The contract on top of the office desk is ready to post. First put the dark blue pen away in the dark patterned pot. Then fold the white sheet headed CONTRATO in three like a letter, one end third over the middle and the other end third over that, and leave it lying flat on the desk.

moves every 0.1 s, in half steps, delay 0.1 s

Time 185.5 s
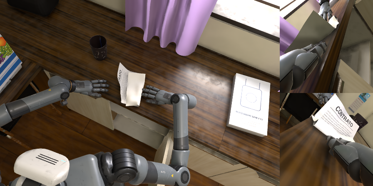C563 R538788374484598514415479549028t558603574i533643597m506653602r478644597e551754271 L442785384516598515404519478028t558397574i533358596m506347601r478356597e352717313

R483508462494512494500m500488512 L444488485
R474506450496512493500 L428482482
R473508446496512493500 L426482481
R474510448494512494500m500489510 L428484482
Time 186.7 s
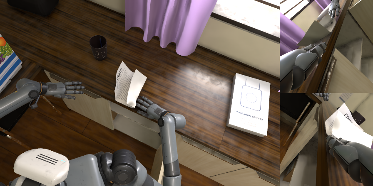C563 R526788354488598517429480567028t558603574i533643597m506652602r478644597e542753244 L411777376516598515404519478028t558397574i533358596m506347601r478356597e331714296

L498500501
hold
hold
hold
R505498496
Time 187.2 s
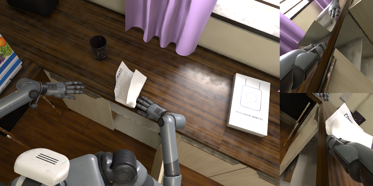C563 R526788353488598517429480567028t558603574i533643597m506652602r478644597e542753244 L411777376516598515404519478028t558397574i533358596m506347601r478356597e331714296

R510488492
R527480486m500491509
R540474482m500495505
R527452499496500495500m500497503
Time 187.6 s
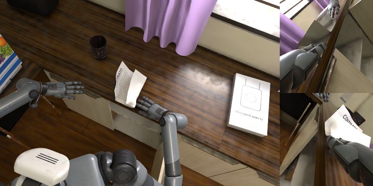C563 R530784351489598515428482567024t558603574i533643597m506644610r478644597e543750243 L411777376516598514404519478028t558397574i533358596m506347601r478356597e331714296

R505430520495500491500m500506494
R491424529494500489500m500509492
R488426532495500491500m500509491
R483430537497500492500
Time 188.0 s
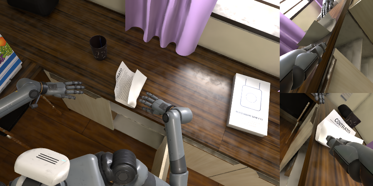C563 R532772354494599512427488568026t558603574i533643597m506648606r478644597e549747248 L411777376516598515404519478028t558397574i533358596m506347601r478356597e331714296

R479436543497498492500
R471446552492492490500m500499500
R461456560488484489500m500499500
R454464569488482489500m500499500e534438611
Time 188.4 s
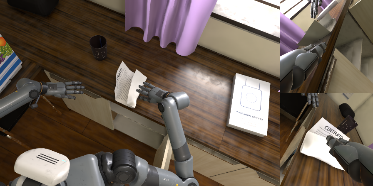C563 R526757365502600506424497565027t558603574i533643597m506649606r478644597e560738269 L411777376516598515404519478028t558397574i533358596m506347601r478356597e331714296

R449470573490480489500m500505494e523426615
R445474574488480489500
R443474575489480491500
R451478568491484492500
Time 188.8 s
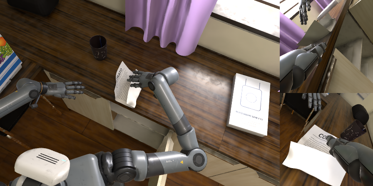C563 R515751381510599497415510552027t558603574i533643597m506650606r478644597e563719295 L411777376516598515404519478028t558397574i533358596m506347601r478356597e331714296

R460482556494486494500m500499500
R465486546496486495500
R479490531499492496500e480436534
Rm500505493 L500500500500498500500
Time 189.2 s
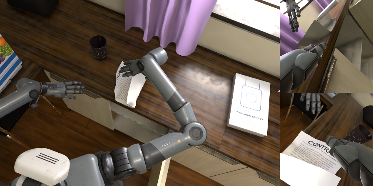C563 R508747392516598492411518543026t558603574i533643597m506647608r478644597e559705307 L411777376516598515404519478028t558397574i533358596m506347601r478356597e331714296

R498502501501500502500
hold
hold
Rt509494503i500496504m500503496
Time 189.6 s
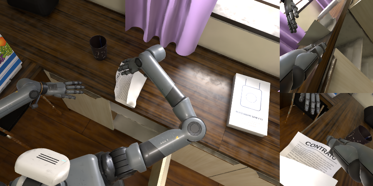C563 R508747393516598492411518542027t558603574i533643597m506650606r478644597e558702308 L411777376516598515404519477028t558397574i533358596m506347601r478356597e331714296

R500500500t523471519i498487513m500492506r501495505
Rt517441537i497478519m500476515r502485513
Rt486415546i497471521m500467516r503475519
Rt443413535i498479514m500469511r503469518
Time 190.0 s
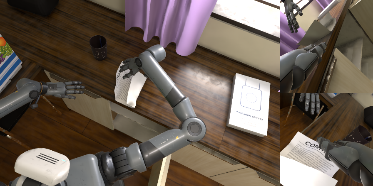C563 R508747393516598493411518542041t577579589i532631608m506641614r479639602e558702308 L411777376516598515405519477028t558397574i533358596m506347601r478356597e331714296

Rt446441517i498484509r502479511
Rt460465500m500490501r501486506
Rt485484496
Rt493492498r500497501
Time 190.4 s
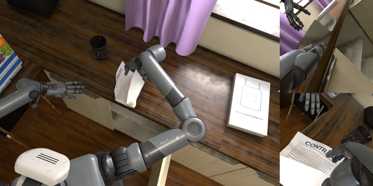C563 R508747393516598492411518542096t522493624i529606623m506609625r482609621e558702308 L411777376516598515405519477028t558397574i533358596m506347601r478356597e331714296

hold
hold
hold
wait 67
R505538496
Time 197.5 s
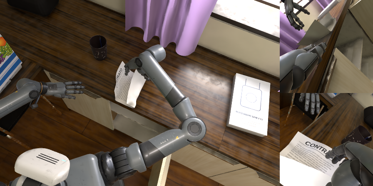C563 R507747393516598492411518542096t518487622i529606623m506607625r482607621e558702308 L411777376516598515405519477028t558397574i533358596m506347601r478356597e331714296

R511578494
R511592496
R508584497e504526494
R503572497e502522499
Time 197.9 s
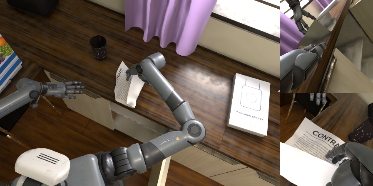C563 R510765392516598492411518542096t518487622i529606623m506607625r482607621e559708307 L411777376516598515405519477028t558397574i533358596m506347601r478356597e331714296

R503560497e501518502
R504544499
R502530499
R500514500
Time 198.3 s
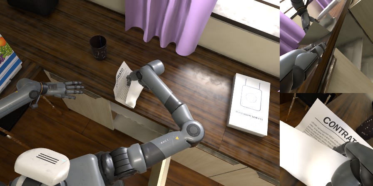C563 R510774392516598493411517542096t518487622i529606623m506607624r482607621e559711307 L411777376516598515405519477028t558397574i533358596m506347601r478356597e331714296

R502512495
R500510483497504499500
R495510466497508499500
R491510450497510497500
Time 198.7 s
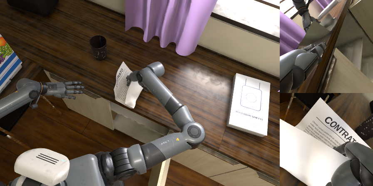C563 R510774390515599494412516544096t518487622i529606623m506607624r482607621e560711305 L411777376516598515405519477028t558397574i533358596m506347601r478356597e331714296

R490510440495510498500m500500501
R489510438495510498500
R490510440494512496500m500498502
R492508446494510496500m500497502
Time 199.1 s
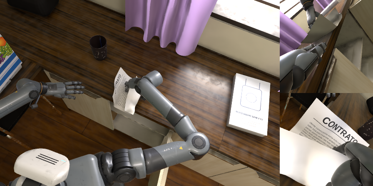C563 R506774378514599493417515553096t518487622i529606623m506611624r482607621e564713292 L411777376516598515405519477028t558397574i533358596m506347601r478356597e331714296

R492510452493508498500m500495502
R496510463493506498500m500494502
R497510473494504496500m500494502
Rm500493502
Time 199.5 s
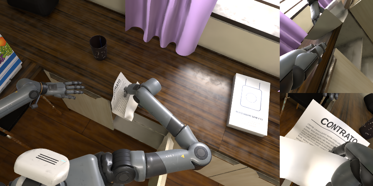C563 R505774371513599493419515557096t518487622i529606623m506610624r482607621e564717286 L411777376516598515405519477028t558397574i533358596m506347601r478356597e331714296

R501510491m500493502
Rm500492502
hold
Rm500492502
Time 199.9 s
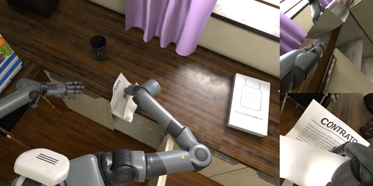C563 R505774370513599493420515558096t518487622i529606623m506609624r482607621e565717285 L411777376516598515405519477028t558397574i533358596m506347601r478356597e331714296

Rm500491502
hold
hold
hold
hold
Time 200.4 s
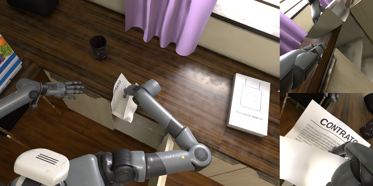C563 R505774370513599493420515558096t518487622i529606623m506607625r482607621e565717285 L410777376516598515405519477028t558397574i533358596m506347601r478356597e331714296

Rm500492501
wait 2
Rm500494502
R503508497m500495502
Rm500496502
hold
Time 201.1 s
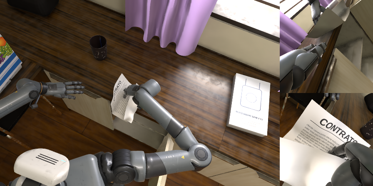C563 R505774370513599492420515557096t518488622i529606623m506605625r482607621e565717285 L411777376516598515405519477028t558397574i533358596m506347601r478356597e331714296

Rm500497502
hold
hold
Rm500498501
hold
hold
Rm500499500
hold
hold
Rm500500501
hold
hold
Rm500500501
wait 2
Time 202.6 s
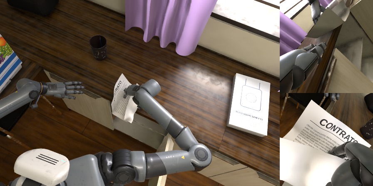C563 R505774370513599492420515557096t518488622i529606623m506606624r482607621e565717285 L411777376516598515405519477028t558397574i533358596m506347601r478356597e331714296

Rm500501500
hold
hold
hold
Rm500501501
hold
Rm500502501
hold
hold
hold
hold
hold
Rm500503500
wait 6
Rm500503500
hold
hold
hold
hold
hold
Rm500504500
hold
hold
hold
hold
hold
Rm500504499
hold
hold
Rm500504500
hold
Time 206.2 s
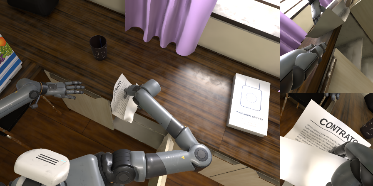C563 R505774369513599492420515557096t518488622i529606623m506607624r482607621e565717285 L411777376516598515405519477028t558397574i533358596m506347601r478356597e331714296

hold
hold
hold
hold
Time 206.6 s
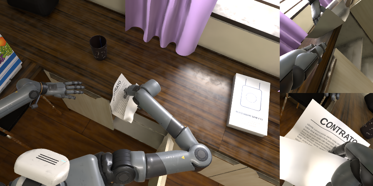C563 R505774369513599492420516558096t518488622i529606623m506607624r482607621e565717285 L411777376516598515405519477028t558397574i533358596m506347601r478356597e331714296

Rm500504501
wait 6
Rm500504499
hold
hold
hold
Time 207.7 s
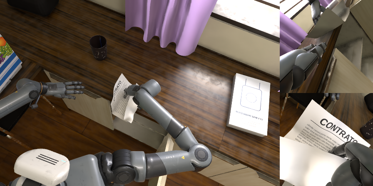C563 R505774369513599492420515558096t518488622i529606623m506607624r482607621e565717285 L411777376516598515405519477028t558397574i533358596m506347601r478356597e331714296

Rm500504500
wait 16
R499492498
R499470498
R502442499497500499500m500499500e501490502
R503424497501500504500t499501500i500498500m500495500r500498500
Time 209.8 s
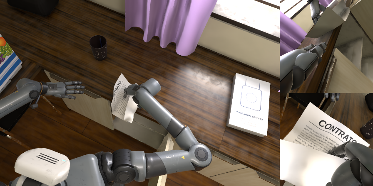C563 R505771369514599491420517557096t518488622i529606623m506611624r482607621e565717285 L411777376516598515405519477028t558397574i533358596m506347601r478356597e331714296

R504422494506500511500t499500500i500499500m500496500r500499500
R508430491511498520500t499502501i500498501m500495500r500497500
R523446480515498526500t500502501
R539464465519500530500t500504501i500496501m500497500r500498500
